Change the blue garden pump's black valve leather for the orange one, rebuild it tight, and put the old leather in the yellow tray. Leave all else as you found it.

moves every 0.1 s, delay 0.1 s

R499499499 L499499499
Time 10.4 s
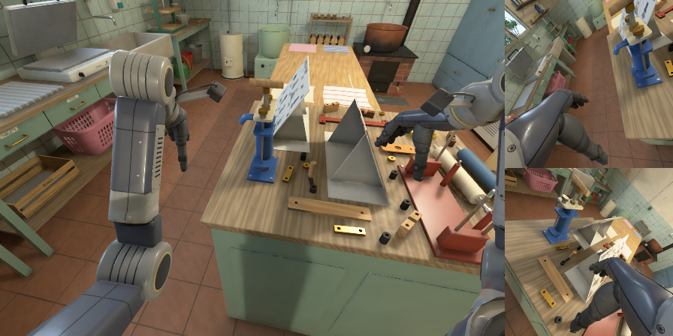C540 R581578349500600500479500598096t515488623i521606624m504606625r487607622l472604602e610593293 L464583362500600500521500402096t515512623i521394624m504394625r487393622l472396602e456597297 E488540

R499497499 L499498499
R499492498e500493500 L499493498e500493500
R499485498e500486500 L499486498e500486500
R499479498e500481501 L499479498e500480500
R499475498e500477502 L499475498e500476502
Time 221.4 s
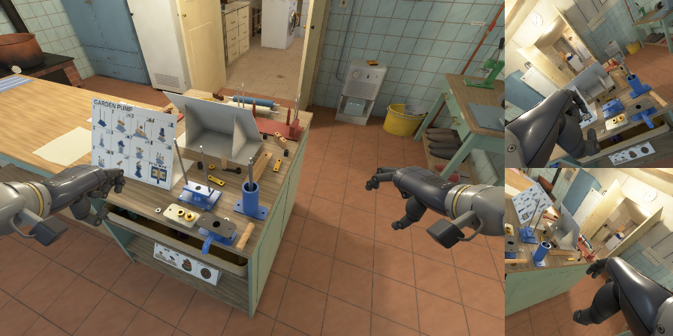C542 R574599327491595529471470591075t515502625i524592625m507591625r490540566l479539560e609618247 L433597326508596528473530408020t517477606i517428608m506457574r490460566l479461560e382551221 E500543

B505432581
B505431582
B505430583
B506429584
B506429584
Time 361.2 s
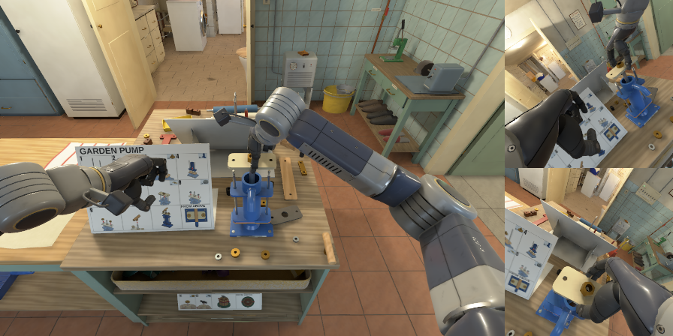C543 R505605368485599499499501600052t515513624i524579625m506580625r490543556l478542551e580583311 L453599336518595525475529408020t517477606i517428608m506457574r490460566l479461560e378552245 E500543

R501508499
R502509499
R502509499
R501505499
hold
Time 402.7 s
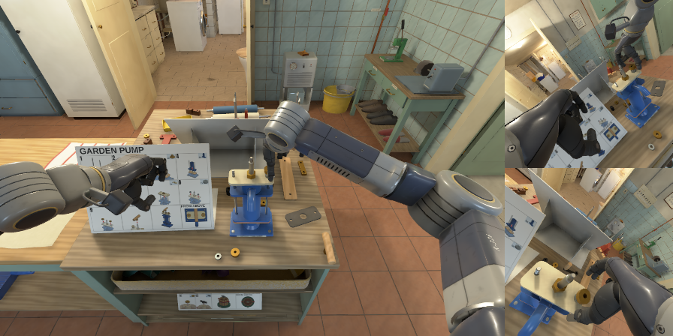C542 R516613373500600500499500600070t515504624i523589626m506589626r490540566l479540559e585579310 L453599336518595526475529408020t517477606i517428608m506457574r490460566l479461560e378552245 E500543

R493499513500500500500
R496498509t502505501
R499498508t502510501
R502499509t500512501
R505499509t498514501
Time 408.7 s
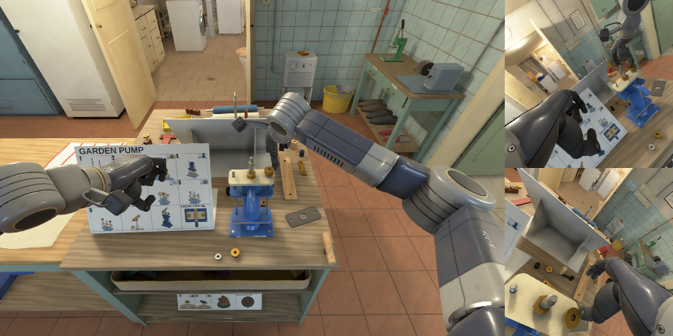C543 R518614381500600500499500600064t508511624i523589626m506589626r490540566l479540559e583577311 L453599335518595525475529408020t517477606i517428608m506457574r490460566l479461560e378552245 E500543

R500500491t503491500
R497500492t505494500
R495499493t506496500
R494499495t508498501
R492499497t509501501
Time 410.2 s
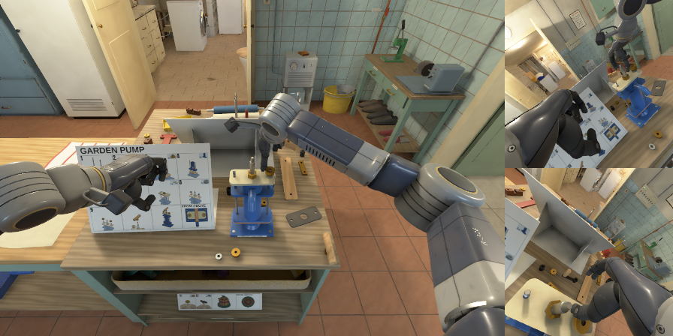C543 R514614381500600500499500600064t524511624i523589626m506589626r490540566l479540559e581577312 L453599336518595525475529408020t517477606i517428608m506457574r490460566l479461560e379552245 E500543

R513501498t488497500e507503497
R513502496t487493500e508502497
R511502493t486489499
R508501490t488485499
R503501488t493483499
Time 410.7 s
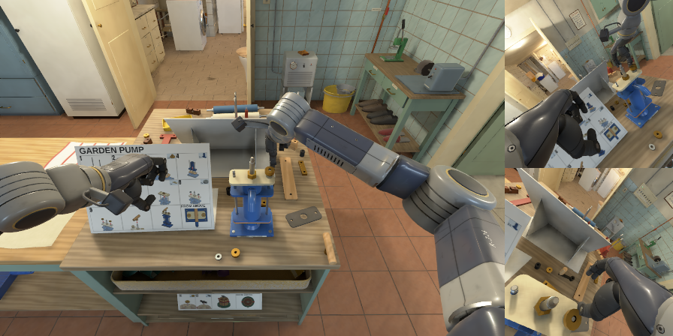C543 R518614381500600500500500600058t511516624i523589626m506589626r490540566l479540559e583577310 L453599335518595525475529408020t517477606i517428608m506457574r490460566l479461560e379552245 E500543

R499500489t499484499
R497500492t503490499
R497500495t505494500
Rt506499501
Rt507502501
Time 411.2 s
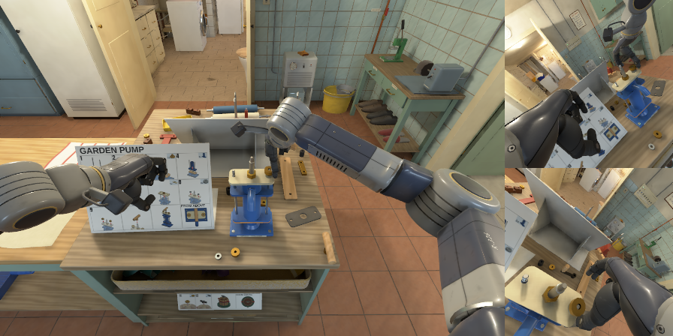C543 R518614377500600500499500600078t509496623i523589626m506589626r490540566l479540559e585578310 L453599336518595525475529408020t517477606i517428608m506457574r490460566l479461560e379552245 E500543

Rt507505501
Rt507507501
R498499499t507507501
R495499498t507508501
R492499499t508509501
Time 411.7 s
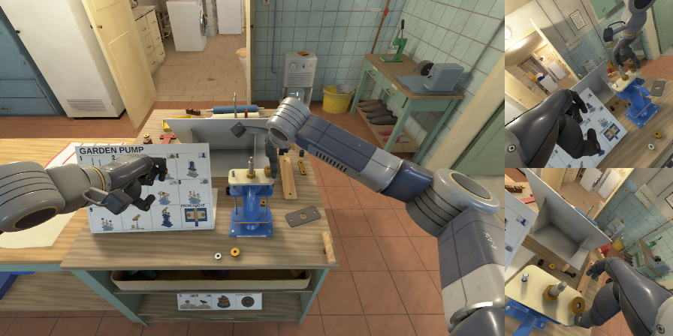C542 R518614377500600500499500600076t512498624i523589626m506589626r490540566l479540559e585578311 L453599336518595526475530408020t517477606i517428608m506457574r490460566l479461560e378552246 E500543

R490499501t508510501
R491499504t509511501
R493499507t509513501
R496499510t506515500
R500499510t501515500
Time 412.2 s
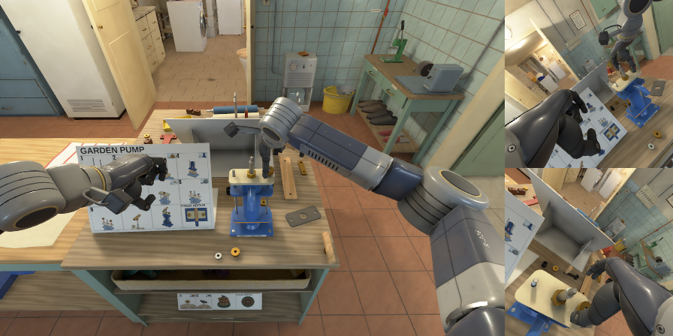C542 R513614378500600499498501600074t521500624i523589626m506589626r490540566l479540559e582578312 L453599336518595526475530408020t517477606i517428608m506457574r490460566l479461560e379552246 E500543

R503499508t497512500
R506498506t494506500
R508498504t493502500
R509499502t491498500
R509500500t491495500
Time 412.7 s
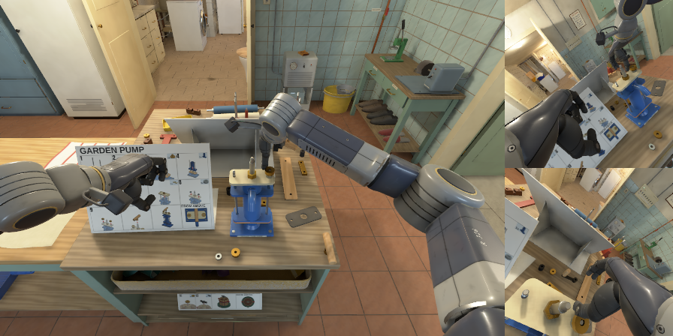C543 R514614381500600500499500600060t522514624i523589626m506589626r490540566l479540559e580577312 L453599336518595525475529408020t517477606i517428608m506457574r490460566l479461560e379552245 E500543

R511500498t489492500
R512500496t489489500
R511501493t489486500e509498497
R508501490t491483500e508499497
R503500488t496482499
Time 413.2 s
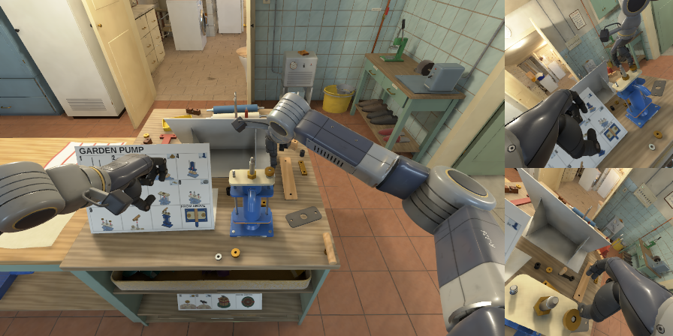C543 R519614381500600500500500600061t510514624i523589626m506589626r490540566l479540559e583577310 L453599335518595525475529408020t517477606i517428608m506457574r490460566l479461560e379552244 E500543

R499500489t501485499
R496500492t504492499
R495500494t505497500
R494500496t505500500
R493500497t506503501
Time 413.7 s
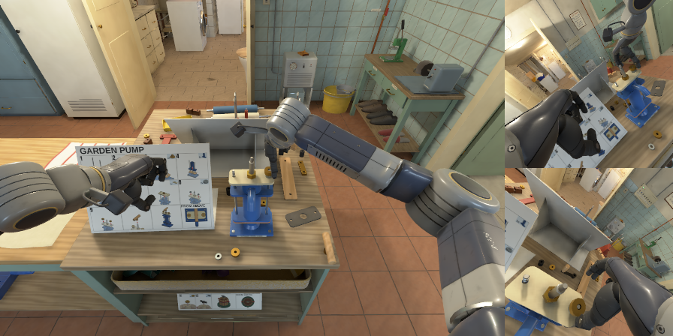C543 R517614377500600500499500600079t509496623i523589626m506589626r490540566l479540559e585578310 L453599336518595525475529408020t517477606i517428608m506457574r490460566l479461560e379552245 E500543

R493499499t507505501
R493499502t508507501
R494499505t507509501
R496499508t506511501
R500499510t504512500
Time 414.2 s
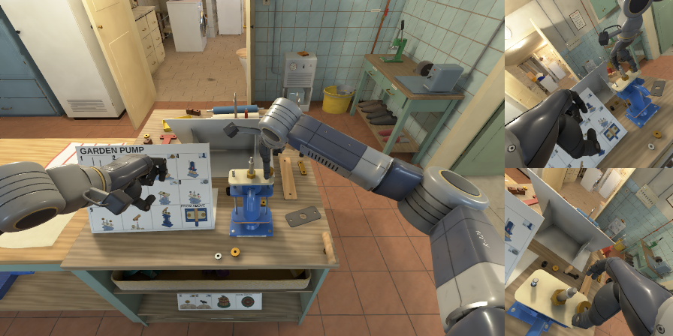C542 R514615377500600499499501600078t515496624i523589626m506589626r490540566l479540559e581578312 L453599336518595526475530408020t517477606i517428608m506457574r490460566l479461560e378552246 E500543

R504498510t500512500
R507498509t496511500
R509497506t494509500
R511498504t491506500
R512499502t489502500
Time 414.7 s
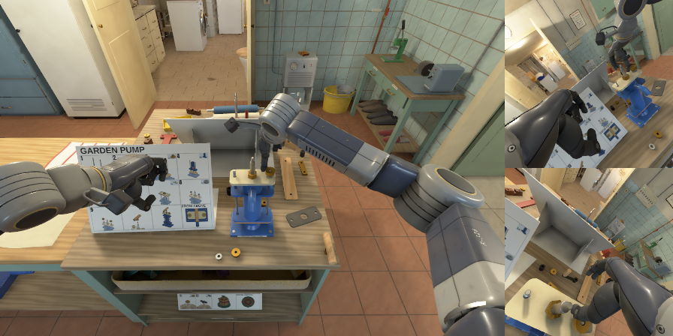C543 R514614381500600500499500600064t524510624i523589626m506589626r490540566l479540559e580577312 L453599336518595525475529408020t517477606i517428608m506457574r490460566l479461560e379552245 E500543

R513500499t488498501
R512501495t487495500
R510502492t488491500
R507501490t490486500
R504501489t495483500e506499498
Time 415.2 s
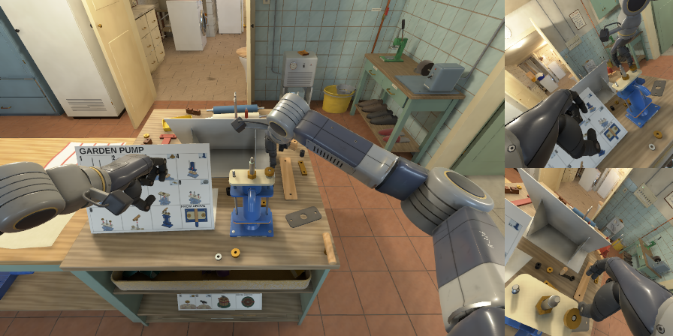C543 R518614380500600500500500600058t510517624i523589626m506589626r490540566l479540559e583578310 L453599335518595525475529408020t517477606i517428608m506457574r490460566l479461560e379552245 E500543

R500500489t500484499
R497499491t504489499
R495500494t506494499
R494501496t507498500
R492500494t507501501
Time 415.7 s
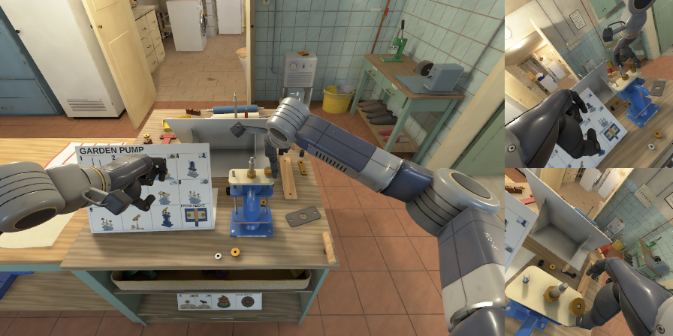C542 R517614377500600500499500600077t509497623i523589626m506589626r490540566l479540559e585578310 L453599336518595526475530408020t517477606i517428608m506457574r490460566l479461560e378552245 E500543

R490499488t507503501
R491499487t506505501
Rt502505501
R500499497t500504501
Rt499503500
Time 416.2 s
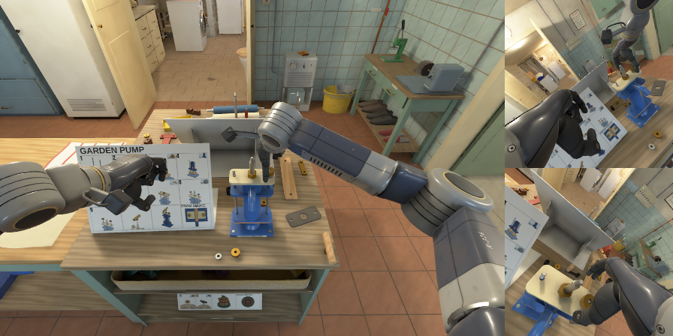C543 R513614373500600500499500600072t516502624i523589626m506589626r490540566l479540559e583578311 L453599336518595525475529408020t517477606i517428608m506457574r490460566l479461560e379552245 E500543

hold
R503499495t499506500i500494500m500493500
R507498486t499512500i500489500m500488500
R509498483500508500500t500512500i500489500m500488500
R506498490500524500500t500510500i500496500m500494500e489496505
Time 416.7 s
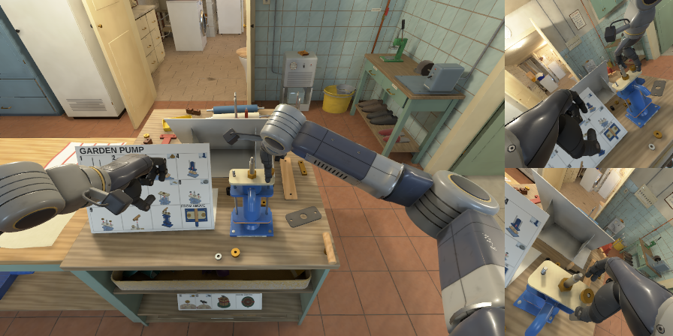C543 R515614369500600500501500600055t515511625i523581626m506581626r490540566l479540559e585579310 L453599336518595525475529408020t517477606i517428608m506457574r490460566l479461560e379552245 E500543

R502499497500536500500t500503500i500496500m500496500e471492512
R500499500500541500500t500502500
R500499499500534500500t500502500i500496500m500496499
R500499499500517499500t500501500i500499500m500500499
R501499499500505499500
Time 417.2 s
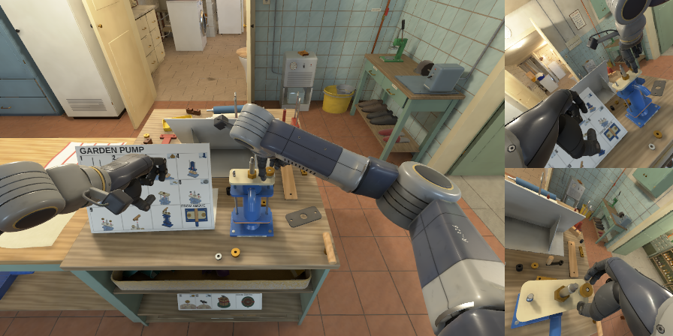C543 R516614368499600500556500583042t515518625i523575626m506574625r490540566l479540559e573577314 L453599336518595525475529408020t517477606i517428608m506457574r490460566l479461560e379552245 E500543

hold
Rt500505500i500494500m500496501
hold
Rt500505500i500494500m500495500
Rt500505500i500494500m501494500
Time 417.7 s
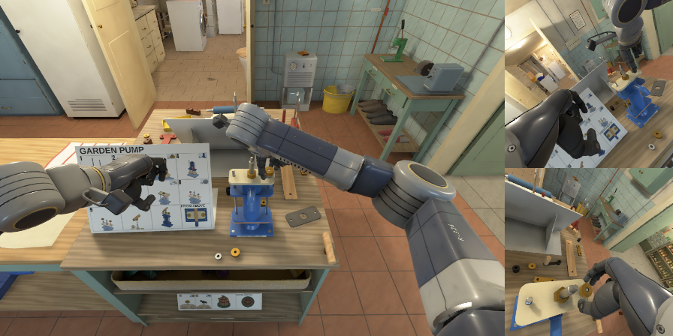C543 R516614368500600500558500582034t515522625i523570626m506572626r490540566l479540559e571577314 L453599336518595525475529408020t517477606i517428608m506457574r490460566l479461560e378552245 E500543

Rt500505500i500494500m501494500
Rt500505500i500494500m500495500
Rt500505500i500499500m500494500
Rt500505499m500499499
R501500498500491500500t500507498i500494498m500496498r500500499
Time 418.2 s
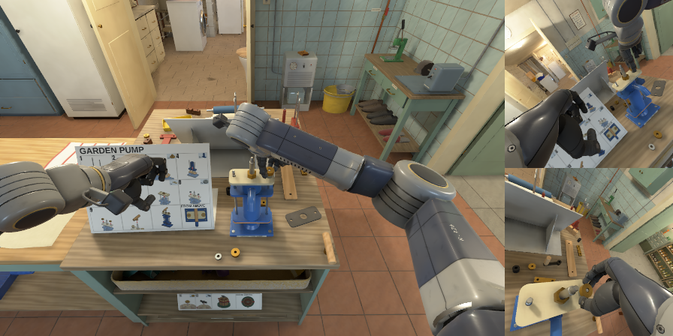C543 R516614368500600500558500582024t515527625i524566626m506566626r490540566l479540559e571577314 L453599336518595525475529408020t517477606i517428608m506457574r490460566l479461560e378552245 E500543

R502500498500473500500t501513496i499490497m499493497r500500497l500500498e528501493
R502500499500459501500t501514496i499489497m499491497
R502500499500455501500t500515495r500500497l501500497
R502500499500454501500t500518495i498489497m500492497r500500497e535507484
R502500498500454500500t500520494i498488497m500491497r500500497l501501498
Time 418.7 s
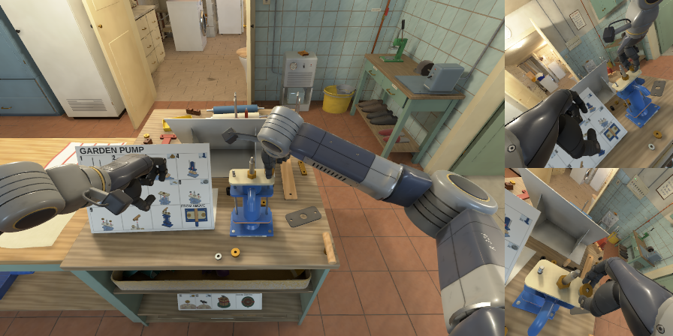C543 R516614368500600500501500600021t517529624i524564626m506564625r490540563l479540557e584579310 L453599336518595525475529408020t517477606i517428608m506457574r490460566l479461560e378552245 E500543

R501500498500454500500t500521493i498488496m500491496r500500497l500500498
R501500499500454501500r500500497l500500498e515506490
R501500499500463501500t499520493m500490496l500500498
R501499499501481501500r500501497l500501498
hold
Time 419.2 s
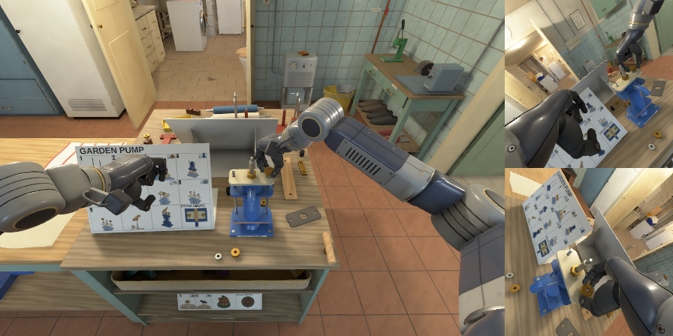C543 R516614368500600500432500573020t516529624i524564625m506564625r490540559l479540553e595581304 L453599336518595525475529408020t517477606i517428608m506457574r490460566l479461560e378552245 E500543

hold
Rt500516495i499491497m500492497r500501499l500501499
Rt500506498i499496499m500497499r499500500l500500499
Rt500499500i500501500m500501500r500500501l500500501
Rt500498500i500502500m500502500l500499501
Rt500497500i500503500m500503500
Rt500497500i500504500m500504500
Rt500490500i500512500m500511500r500500502l500500502
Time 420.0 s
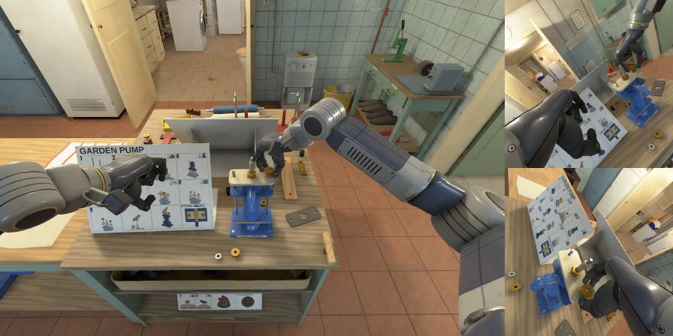C543 R516614368500600500431500572026t516526624i524566625m506567625r490541558l478541553e595582304 L453599336518595525475529408020t517477606i517428608m506457574r490460566l479461560e378552245 E500543

Rt499491500r500499504
Ri500507500l501498503
Rr500498503l501498503
Rr500500502l501499503
Rr500500502
R501499499l500500502 L501500499500499500500t500501501
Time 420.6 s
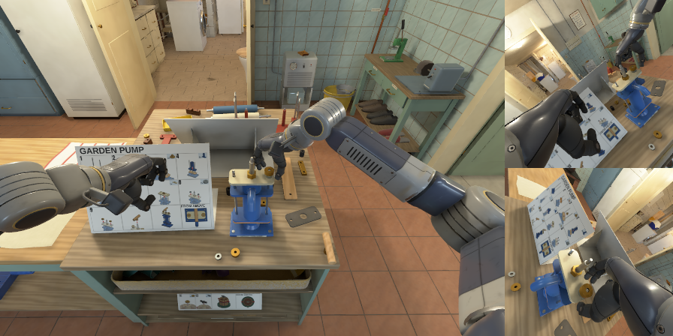C543 R516614368500600500431500572046t515516624i524577626m506577625r491539563l479539557e595582304 L453599336518595525475529408020t517477606i517428608m506457574r490460566l479461560e378552245 E500543

R501491499r500500502l500500502 L506507500498496501500
R501482499 L513515501496493501500t500502500i500498500
R508481494501502501500 L520525503495489502500
R517484486502505503500r499501501 L523532504493486502500t499502500i499498500
R528486476503509505500e531505476 L525533504493484502500t499502500e520521562
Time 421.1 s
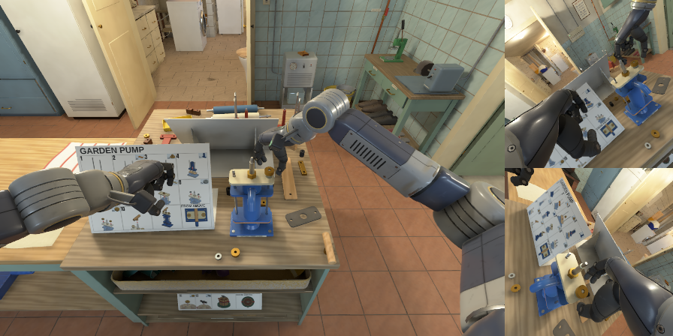C542 R517608368499600501432499573046t515516624i524577626m506578625r491539565l479539559e596580304 L457606337514597522484524404022t517479606i517427608m506457574r490460566l479461560e380557257 E500543

R536488468505512506500e537511466 L525533503493484503500t499502500i499498500e527518562
R539491464506513507500e537516459 L524534502493484504500t500502500i500498500e533519556
R538493464506513507500e532519455 L522534502493484503500t500502500i500498500e536521550
R537493465505513507500e527519452 L521534503493485503500e537521543
R537493466505513507500e522520450 L519535504493485503500t500502501i500498500e539522536
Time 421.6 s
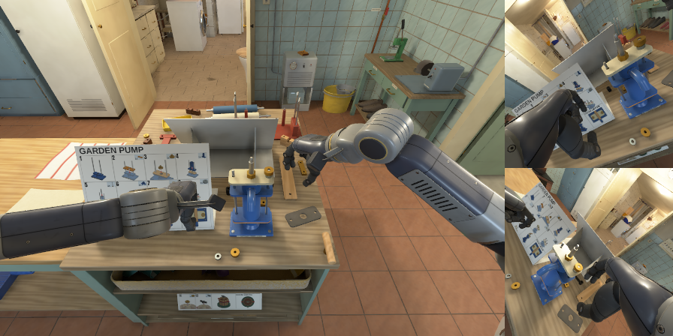C543 R534602352489599512450484585046t515516624i524577626m506578625r490540566l479539559e614587285 L469624339505599511513510401026t516482606i516424608m506457574r490460566l479461560e393568287 E500543

R535493469505512506500 L517540503493486502500e536525528
R531493473504511505500 L515545501494488502500t500501500e532527520
R523495479503509504500 L509548498497493501500e522527509
R515497485502506503500 L502549495499497500500e511527499
R507498491 L498546494e505523495
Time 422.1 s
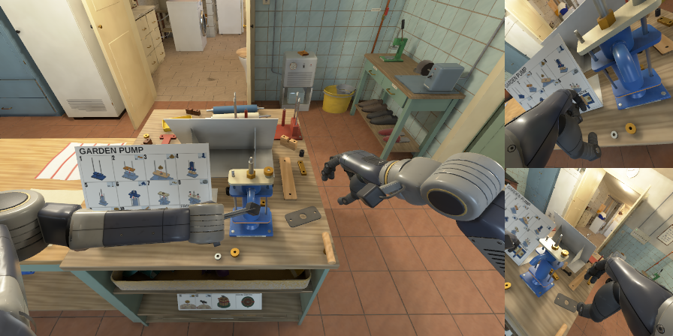C543 R552599338482595524471471591046t515516624i524577626m506578625r490540566l479539559e622597259 L477648340500600500534500406029t516483607i516423608m506457574r490460566l479461560e410582301 E500543

L497542494500500500500e505519496
L498532495e504515496
L499522496e503511497
L499511498
hold
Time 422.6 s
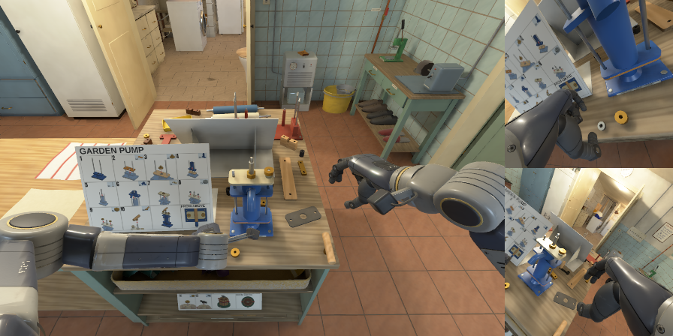C543 R554599336481595525474471592046t515516624i524577626m506578625r490540566l479539559e623598256 L477668337500600500535500406029t516483607i516423608m506457574r490460566l479461560e413592298 E500543

L499499499
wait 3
L499499499
R498500499 L498499499
hold
hold
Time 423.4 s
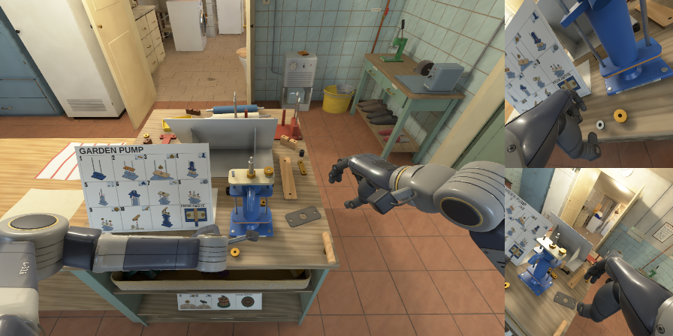C543 R554599336482595525474471592046t515516624i524577626m506578625r490540566l479539559e622598256 L476669337500600500535500406029t516483607i516423608m506457574r490460566l479461560e412592298 E500543

hold
L500508500t500495500i500505500
L500516500
L500520500i500505500
L500520500t501497500i501505500e505508499
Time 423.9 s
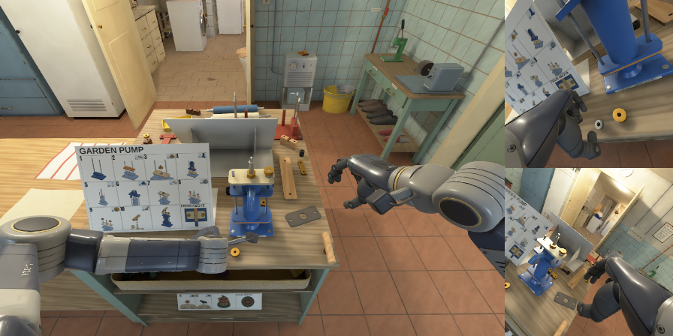C542 R553599336481595525473471592046t515516624i524577626m506578625r490540566l479539559e622598256 L476671338500600500535500406025t516481607i516425608m506457574r490460566l479461560e413594298 E500543

L499518500e505506499
L499515499e504506499
L499509499t500499500
Lt500501500i500501500r500500499
Lt499498499i500504499m500500498r500500498l500500498
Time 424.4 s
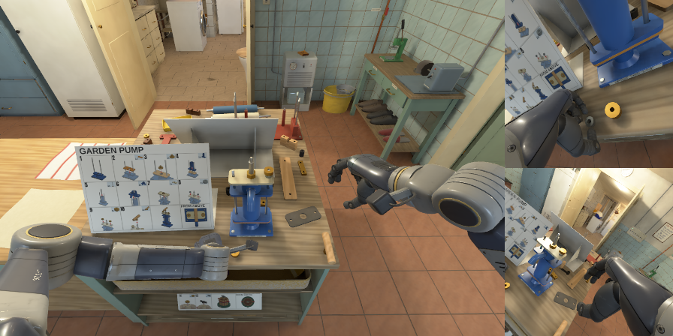C543 R553599336481595525474471592046t515516624i524577626m506578625r490540566l479539559e622598256 L476681338500600500535500406018t517477607i517431608m506457574r490460566l479461560e415598297 E500543

L500499499t500500499i500501500m500500499r500500499l501500500
Lt500498500i500499500m500500501r500500501
L500500498m500500501r500500501l500500501
L499501498
hold
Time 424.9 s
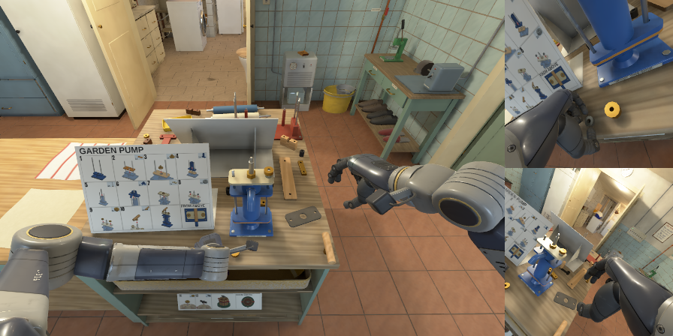C543 R553599336481595525473471592046t515516624i524577626m506578625r490540566l479539559e622598256 L476681338500600500535500406016t517475606i517431608m506457574r490460566l479461560e415598297 E500543

L499501499
L499502499
Lt500496500i500504500
Lt500495500i500505500
hold
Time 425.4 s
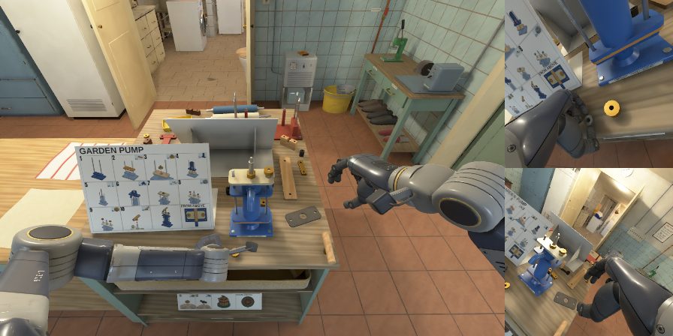C543 R553599336481595525473471592046t515516624i524577626m506578625r490540566l479539559e622598256 L476682337500600500535500406013t517473607i517433608m506457574r490460566l478461560e415598297 E500543

Lt501497500i501505500
Li501505500
L500500499i501505500
Lt500501499i500501499
L500501499t500498498i500502498m500500497r500500497l501500498
hold
